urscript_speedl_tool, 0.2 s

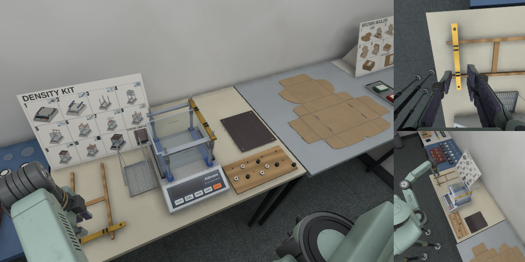R -313 608 173, 1 100 0, -33 0 94, 30. Base. Camera 1542, 1 76 65, 100 -1 0

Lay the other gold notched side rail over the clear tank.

speedl(in_tool([0.069, -0.032, 0.106, -0.03, 0.00, -0.25]), a=5)
rq_move(190)
set_base([0.000, 0.000, 0.00])
